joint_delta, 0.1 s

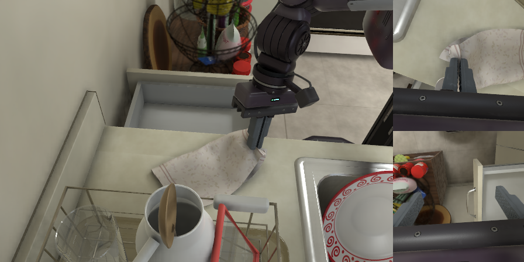R joints 146 11 -102 97 -84 55 173, 375 9 1114, 0 0 -100, 0 100 0, 110. L joints -20 136 20 110 -74 21 66, 456 406 979, 9 28 -96, 89 40 20, 3. Torso joints 621. Camera 536 825 1490, 5 -65 -76, -100 -9 1

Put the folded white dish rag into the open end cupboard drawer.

R499500499499500499499500 L568473485504510485418503
